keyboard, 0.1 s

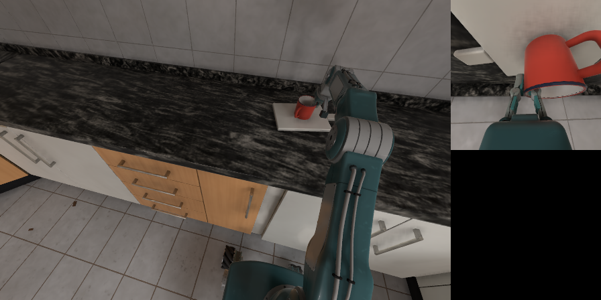R 401 503 684, 7 89 45, -99 0 14, 5. Base. Camera 679, 0 77 64, 100 0 0

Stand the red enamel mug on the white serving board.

> z20
